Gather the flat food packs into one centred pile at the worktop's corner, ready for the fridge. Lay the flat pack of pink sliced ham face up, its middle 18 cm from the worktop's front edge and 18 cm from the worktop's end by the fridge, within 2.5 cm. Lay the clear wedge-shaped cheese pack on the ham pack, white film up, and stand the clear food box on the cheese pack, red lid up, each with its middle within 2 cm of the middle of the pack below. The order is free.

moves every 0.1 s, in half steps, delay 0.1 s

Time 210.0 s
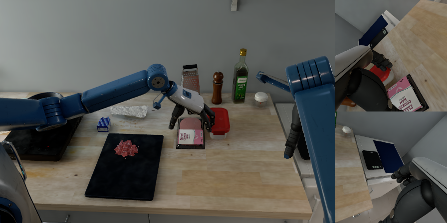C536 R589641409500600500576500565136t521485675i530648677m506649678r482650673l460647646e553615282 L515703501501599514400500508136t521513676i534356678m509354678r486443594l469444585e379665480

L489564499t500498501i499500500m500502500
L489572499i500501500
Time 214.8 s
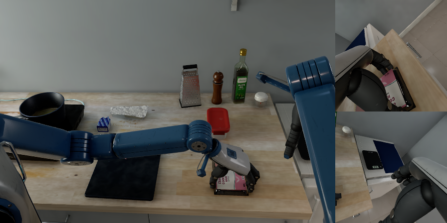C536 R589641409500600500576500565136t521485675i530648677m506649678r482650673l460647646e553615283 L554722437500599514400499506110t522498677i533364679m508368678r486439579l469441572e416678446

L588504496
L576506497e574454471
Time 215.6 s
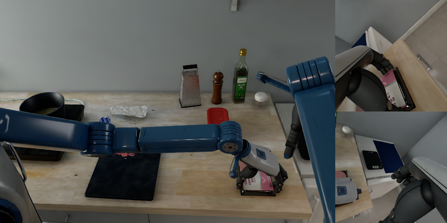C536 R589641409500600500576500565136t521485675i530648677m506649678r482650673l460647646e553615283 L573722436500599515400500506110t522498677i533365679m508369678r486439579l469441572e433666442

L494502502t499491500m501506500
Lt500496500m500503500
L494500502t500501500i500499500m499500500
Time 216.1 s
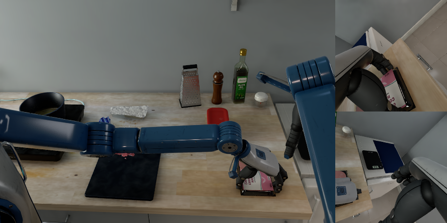C536 R589641409500600500576500565136t521485675i530648677m506649678r482650673l460647646e553615283 L573722436501599514400500506112t521500677i534364679m508368678r486439579l469441572e432666442

L495454504t500501500i500498499r500504515l501504513
L490424507500498500500i500502499
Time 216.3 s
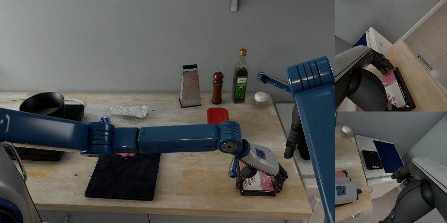C536 R589641409500600500576500565136t521485675i530648677m506649678r482650673l460647646e553615283 L573720436501599514400500506113t521500677i534364679m508367678r486439580l469441572e432666443

L481406515498494501500t500501500
L461404535498488501500m500499500
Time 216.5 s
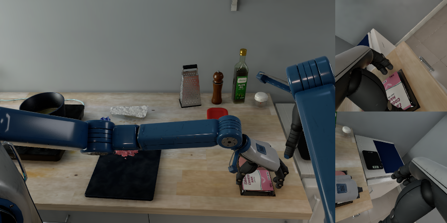C536 R589641409500600500576500565136t521485675i530648677m506649678r482650673l460647646e553615283 L572712437501599514400500505113t521501677i533364678m508367678r486443593l469445584e432664446

L444414555498482501500
L429440575498476501500
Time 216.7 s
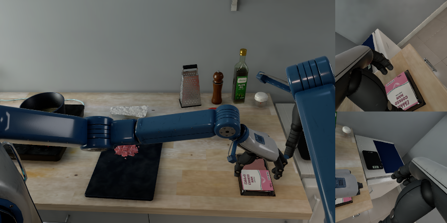C536 R589641409500600500576500565136t521485675i530648677m506649678r482650673l460647646e553615283 L570704439501599514400501502113t521501677i534365678m508367678r486443594l469445585e431663448

L424464581496472501500
L419486582495468504500
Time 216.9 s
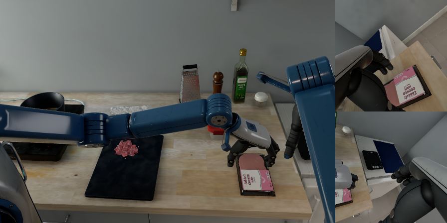C536 R589641409500600500576500565136t521485675i530648677m506649678r482650673l460647646e553615283 L561697448500599513400502492114t521501677i533366678m508366678r486442594l469445585e422665455

L417494582497468502500e448510537
L415496583497468502500
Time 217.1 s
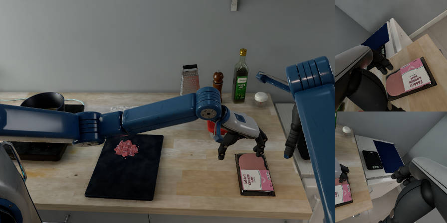C536 R589641409500600500576500565136t521485675i530648677m506649678r482650673l460647646e553615283 L555696454500599512401501483114t521501677i533366678m508366678r486442594l469445585e419666457

L413496587497466502500
L409500588497466502500
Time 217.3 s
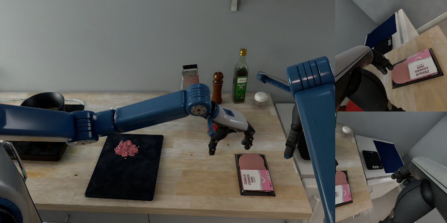C536 R589641409500600500576500565136t521485675i530648677m506649678r482650673l460647646e553615282 L547696463499599511404502472114t521501677i534366678m508366678r486442594l469445585e412668461

L406504588498466501500
L407504586498468501500
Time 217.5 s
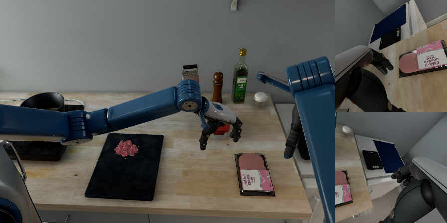C536 R589641409500600500576500565136t521485675i530648677m506649678r482650673l460647646e553615282 L536696473498600509409501458114t521501677i534366678m508366678r486442594l469445585e402671465

L411500584497468502500
L412498585497466502500e450500526
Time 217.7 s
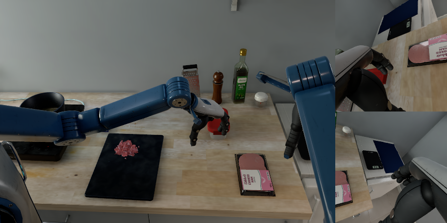C536 R589641409500600500576500565136t521485675i530648677m506649678r482650673l460647646e553615282 L529696480498600508413502451114t521501677i534366678m508366678r486442594l469445585e398672467

L413496587498466501500
L410498587498466501500
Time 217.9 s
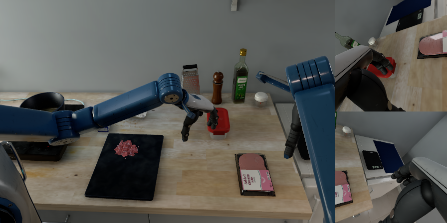C536 R589641409500600500576500565136t521485675i530648677m506649678r482650673l460647646e553615282 L521696488497600506419501441114t521501677i534366678m508366678r486442594l469445585e392673469

L408500583498468501500
L407502582498468501500
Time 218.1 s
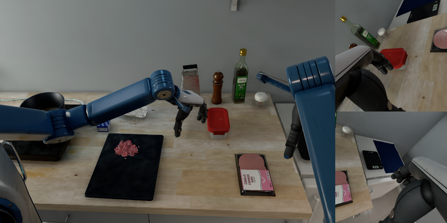C536 R589641409500600500576500565136t521485675i530648677m506649678r482650673l460647646e553615282 L510696499497600504429501430114t521501677i534366678m508366678r486442594l469445585e382674472

L411500584500466500500
L412500583500466500500e454494515
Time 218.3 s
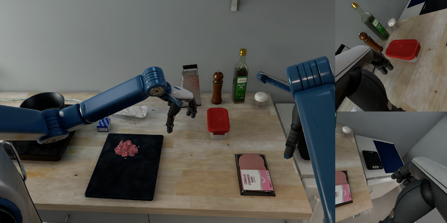C536 R589641409500600500576500565136t521485675i530648677m506649678r482650673l460647646e553615282 L503696505497600504435501424114t521501677i534366678m508366678r486442594l469445585e379674473

L414500581498466501500
L411500581498466501500
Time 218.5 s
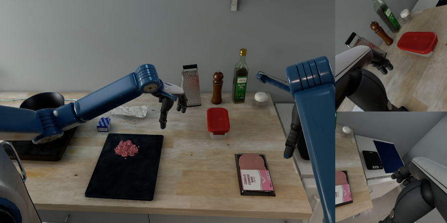C536 R589641409500600500576500565136t521485675i530648677m506649678r482650673l460647646e553615282 L492696515497600503447501415114t521501677i534366678m508366678r486442594l469445585e371674475

L412498583499466498500
L413496584500466497500
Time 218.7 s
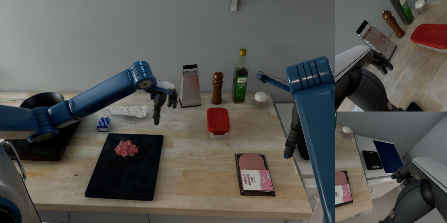C536 R589641409500600500576500565136t521485675i530648677m506649678r482650673l460647646e553615282 L486696521497600501455500411114t521501677i534366678m508366678r486442594l469445585e369674475

L413496584500468500500e467488513
L411498584500468500500e467486516
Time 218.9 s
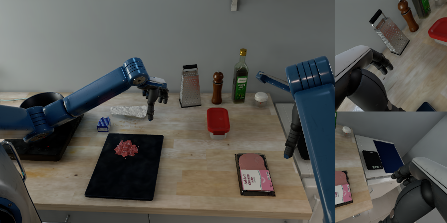C536 R589641409500600500576500565136t521485675i530648677m506649678r482650673l460647646e553615282 L475696532499600500469500405114t521501677i534366678m508366678r486442594l469445585e362673477

L407500586500468500500e464486512
L407512582502472499500e463492508
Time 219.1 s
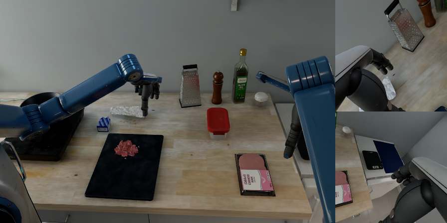C536 R588641409500600500576500565136t521485675i530648677m506649678r482650673l460647646e553615282 L467696541499600500479500402114t521501677i534366678m508366678r486442594l469445585e357672478

L414520576502478499500e464494505
L426542567502484499500e467500500
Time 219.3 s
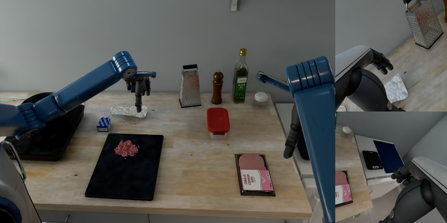C536 R588641409500600500576500565136t521485675i530648677m506649678r482650673l460647646e553615282 L460696547500600500487500401114t521501677i534366678m508366678r486442594l469445585e354671478

L443556557502490499500e476504495
L466560534e488508491
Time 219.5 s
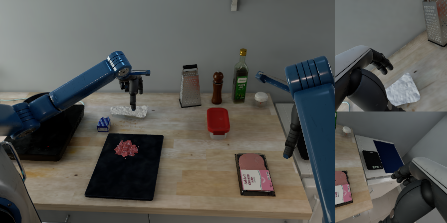C536 R588641409500600500576500565136t521485675i530648677m506649678r482650673l460647646e553615282 L451702556501600499494499400114t521501677i534366678m508366678r486442594l469445585e348671478

L485548514
L498526501
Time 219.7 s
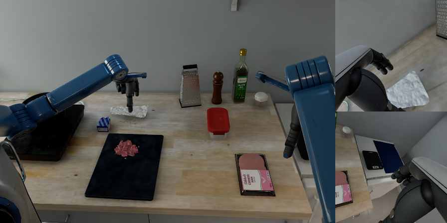C536 R588641409500600500576500565136t521485675i530648677m506649678r482650673l460647646e553615282 L448708559500600499495499400114t521501677i534366678m508366678r486442594l469445585e347672477

hold
hold
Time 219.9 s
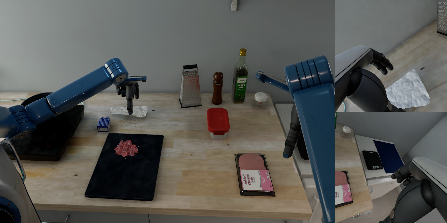C536 R588641410500600500576500565136t521485675i530648677m506649678r482650673l460647646e553615282 L447711560500600499495499400114t521501677i534366678m508366678r486442594l469445585e347673477

L499496496
hold
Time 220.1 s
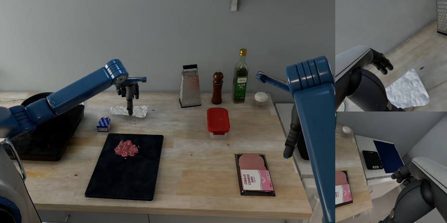C536 R588641409500600500576500565136t521485675i530648677m506649678r482650673l460647646e553615282 L448711560500600500495500400114t521501677i534366678m508366678r486442594l469445585e347673477

L500504493
L502514486
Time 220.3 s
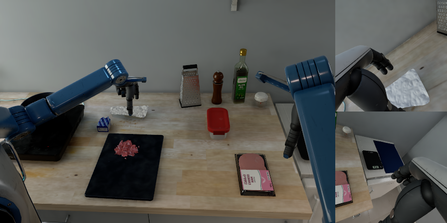C536 R588641409500600500576500565136t521485675i530648677m506649678r482650673l460647646e553615282 L447711559500600500495500400114t521501677i534366678m508366678r486442594l469445585e346673476

L503526480500502500500
L501534482500504500500
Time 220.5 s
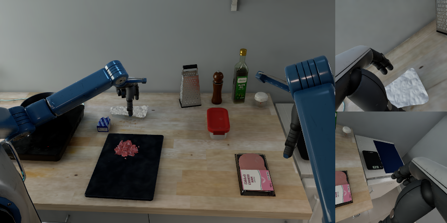C536 R588641409500600500576500565136t521485675i530648677m506649678r482650673l460647646e553615282 L448712558500600500495500400114t521501677i534366678m508366678r486442594l469445585e346674476

L500536487
L500530493
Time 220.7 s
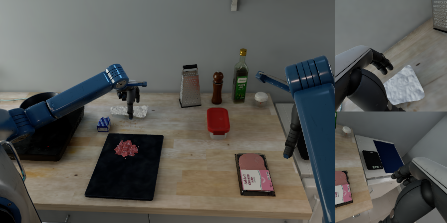C536 R588641409500600500576500565136t521485675i530648677m506649678r482650673l460647646e553615282 L448715557500600500493500400114t521501677i534366678m508366678r486442594l469445585e346675475

L499518498
hold
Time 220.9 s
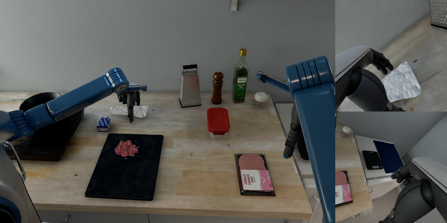C536 R588641409500600500576500565136t521485675i530648677m506649678r482650673l460647646e553615282 L448720556500600500493500400114t521501677i534366678m508366678r486442594l469445585e346676473

L498500497
hold
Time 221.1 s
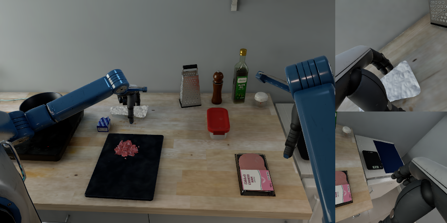C536 R588641409500600500576500565136t521485675i530648677m506649678r482650673l460647646e553615282 L448720556500600500493500400114t521501677i534366678m508366678r486442594l469445585e345677473

hold
hold
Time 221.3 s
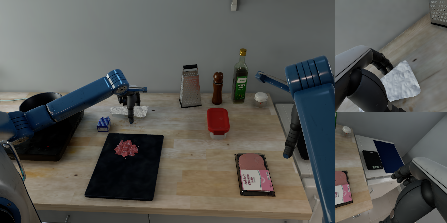C536 R588641409500600500576500565136t521485675i530648677m506649678r482650673l460647646e553615282 L448720556500600500493500400114t521501677i534366678m508366678r486442594l469445585e345677473

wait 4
Lt500498500i500504500m500504500
Lt500494500i500508500m500507500
Lt500491500i500510500m500510500
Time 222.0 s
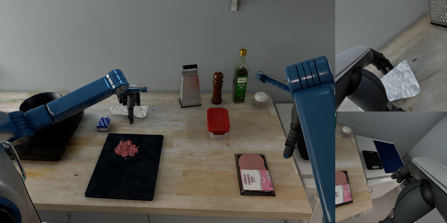C536 R588641409500600500576500565136t521485675i530648677m506649678r482650673l460647646e553615282 L448720556500600500493500400112t521500677i533366678m508367678r486442594l469445585e345677473

Lt500490500i500510500m501510500
Lt500490500i500510500m501511500
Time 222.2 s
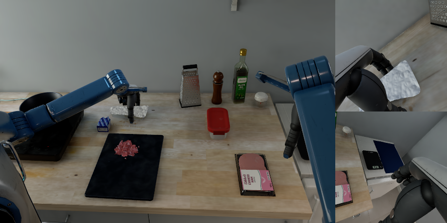C536 R588641409500600500576500565136t521485675i530648677m506649678r482650673l460647646e553615282 L448720556500600500493500400098t521494677i533375678m508375678r486442594l469445585e345677473

Lt500490500i500499500m500511500
Lt500491500i500497500m500511500
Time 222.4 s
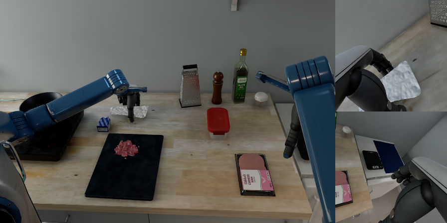C536 R588641409500600500576500565136t521485675i530648677m506649678r482650673l460647646e553615282 L448720556500600500493500400088t522489677i534379678m509380678r486442594l469445585e345677473

Lt500502500i500501500m499500500
Lt500499499i500507500m500500499r500500497l501500498
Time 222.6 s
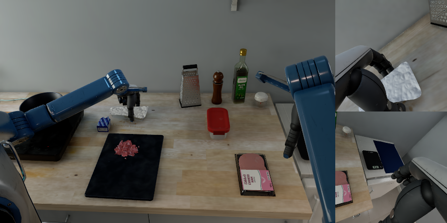C536 R588641409500600500576500565136t521485675i530648677m506649678r482650673l460647646e553615282 L448721556500600500493500400084t522486677i534377678m509385678r486442594l469445585e345677473

Lr500500496l501499496
Lt500496500i500504500m500502500r500500496
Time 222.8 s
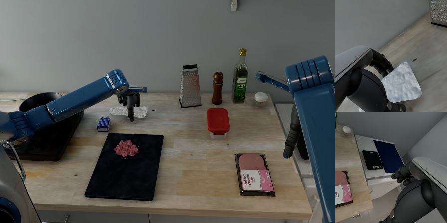C536 R588641409500600500576500565136t521485675i530648677m506649678r482650673l460647646e553615282 L448721556500600500493500400083t522487677i534381678m509384678r486442593l470445584e345677473

Lt500495500i500504500m500503500r500500496l501499496
Lr500500496l500499497
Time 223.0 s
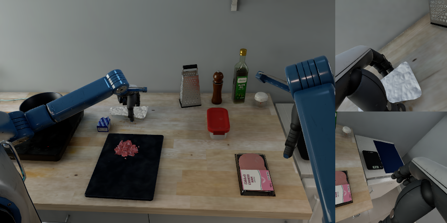C536 R588641409500600500576500565136t521485675i530648677m506649678r482650673l460647646e553615282 L448721556500600500493500400082t522486676i534382678m509385678r486442590l470444581e345677473

Lt500495500r500499496l500499497
Lr500499497l500499497
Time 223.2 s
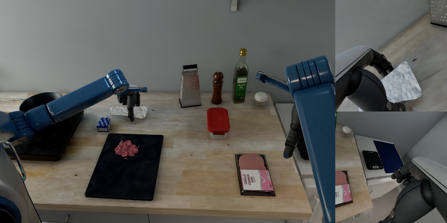C536 R588641409500600500576500565136t521485675i530648677m506649678r482650673l460647646e553615282 L448721556500600500493500400081t521486676i534383678m509385678r486442587l470443579e345677473

L500494497r500499497
L500482497
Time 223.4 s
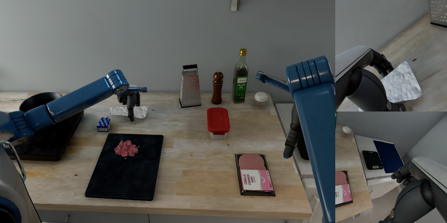C536 R588641409500600500576500565136t521485675i530648677m506649678r482650673l460647646e553615282 L448721556500600500493500400081t521486676i534383678m509385678r486442586l469443577e345677473

L502466496
L505446486501502502500
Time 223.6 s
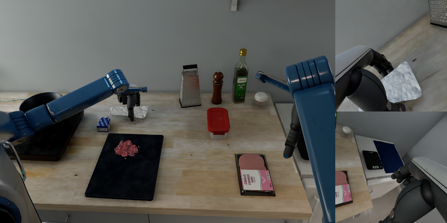C536 R588641409500600500576500565136t521485675i530648677m506649678r482650673l460647646e553615282 L448720556500600500493500400081t521486677i534383678m509385678r486442584l469442576e345676473

L512436470500504500500
L529444445500508500500e517492509
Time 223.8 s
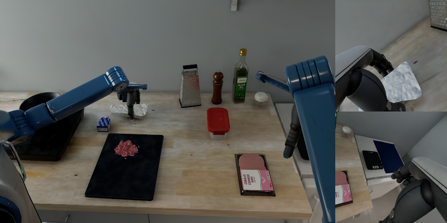C536 R588641409500600500576500565136t521485675i530648677m506649678r482650673l460647646e553615282 L449715555500600500493500400081t521486677i534383678m509385678r486441584l469442576e346676474

L546460425498514501500
L559476409498522501500
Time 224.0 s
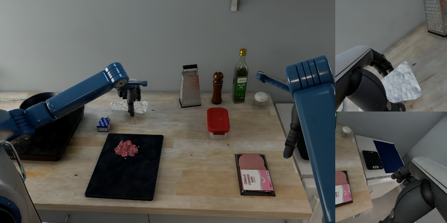C536 R588641409500600500576500565136t521485675i530648677m506649678r482650673l460647646e553615282 L451709551501600501490501400081t521486677i534383678m509385678r486441584l469442576e346675475

L565486404498530501500
L568494402498534501500
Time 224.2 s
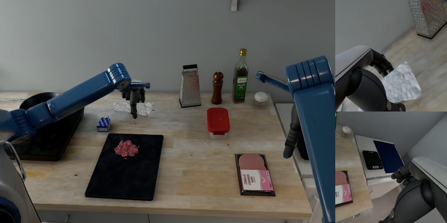C536 R588641409500600500576500565136t521485675i530648677m506649678r482650673l460647646e553615282 L458706540500600501481501402080t521486677i534383678m509386678r486441584l469442576e349676474

L569498399498536501500e527510492
L571498402497538500500e531508494
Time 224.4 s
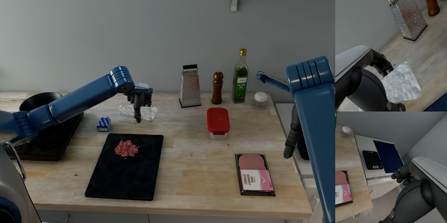C536 R589641409500600500576500565136t521485675i530648677m506649678r482650673l460647646e553615282 L466706530500600501469501405080t521486677i534383678m509386678r486441584l469442576e351678473

L575496404497538500500e538508494
L581496405498538497500e550508492
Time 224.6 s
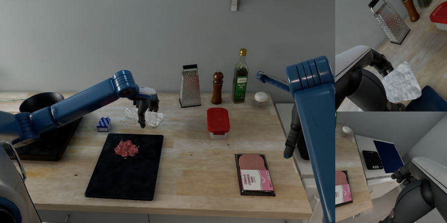C536 R589641409500600500576500565136t521485675i530648677m506649678r482650673l460647646e553615282 L471706522499600501460501408080t521486677i534383678m509386678r486441584l469442576e352678472

L584494405499538498500
L585496410499538498500
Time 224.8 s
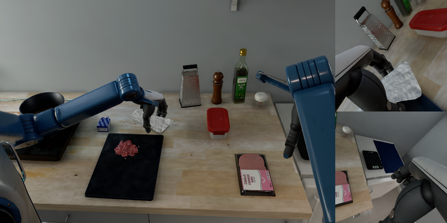C536 R588641409500600500576500565136t521485675i530648677m506649678r482650673l460647646e553615282 L479706513499600501448501414080t521486677i534383678m509386678r486441584l469442576e356679472

L584496413499538498500
L585498417498536497500
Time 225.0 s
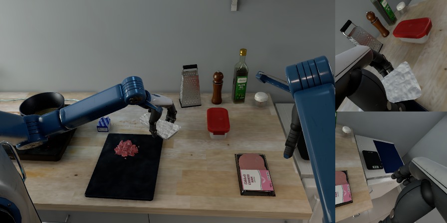C536 R589641409500600500576500565136t521485675i530648677m506649678r482650673l460647646e553615282 L488706504499600501437500422080t521486677i534383678m509386678r486441584l469442576e361679471

L587498420498536497500
L587498423499538498500
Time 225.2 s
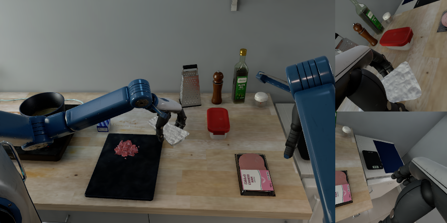C536 R589641409500600500576500565136t521485675i530648677m506649678r482650673l460647646e553615282 L498706494499600501426500433080t521486677i534383678m509386678r486441584l469442576e371680469

L585500427499538498500e568490493
L586500429498538497500e568488493
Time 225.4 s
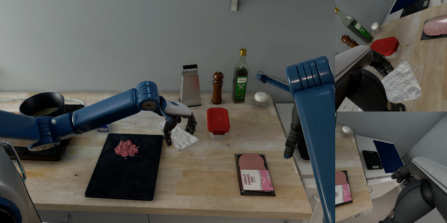C536 R589641409500600500576500565136t521485675i530648677m506649678r482650673l460647646e553615282 L507706486498600501417499444080t521486677i534383678m509386678r486441584l469442576e377679468

L587498433498536497500e573486490
L593498434498536497500e579486485
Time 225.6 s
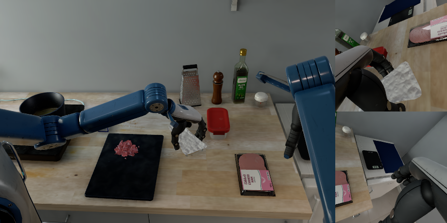C536 R589641409500600500576500565136t521485675i530648677m506649678r482650673l460647646e553615282 L516707479499600501411499455080t521486677i534383678m509386678r486441584l469442576e385677468

L595500437499536496500e585482483
L598500437499538496500
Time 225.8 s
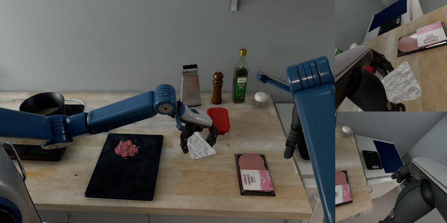C536 R589641409500600500576500565136t521485675i530648677m506649678r482650673l460647646e553615282 L523707474498600500407499463080t521486677i534383678m509386678r486441584l469442576e389676467

L598498440499536496500
L601496440499536496500
